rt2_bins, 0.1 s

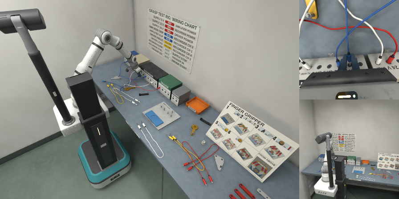R 187 -599 59, 1 -34 -94, 100 3 0, 13. Base. Camera -1013 105 1015, 60 -42 -68, -56 -83 1

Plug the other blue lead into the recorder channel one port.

0 128 123 128 128 128 128 254 128 128 128
